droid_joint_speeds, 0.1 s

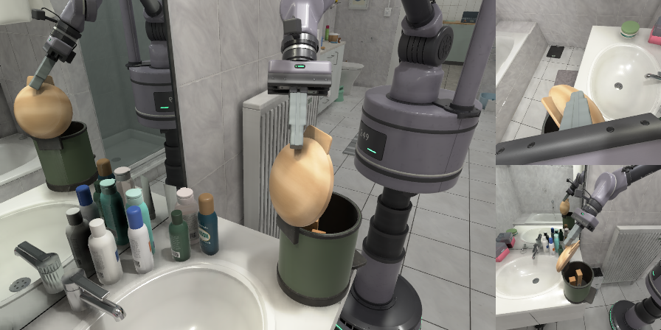R joints -24 40 81 36 45 -91, 582 377 354, 23 61 -76, 94 -34 1, 0. Torso joints 321. Camera 794 865 586, -22 -86 -47, -97 25 0

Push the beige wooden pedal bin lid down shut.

[-0.07, -0.24, 0.68, 0.55, -0.38, -0.40, 1.00, 0.000]
